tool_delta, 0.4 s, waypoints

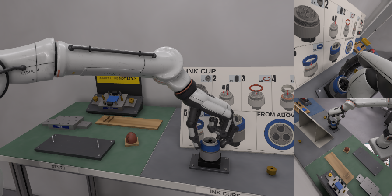R 173 390 677, 1 100 1, 99 -1 15, 53, tips 19 28 176, 34 101 178, 9 104 178, -14 61 80, -32 60 72. Camera 1350, -2 33 94, 100 6 0

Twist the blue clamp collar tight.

R499500500500500501509t500495500i500505500m500504500r500500500l501500500
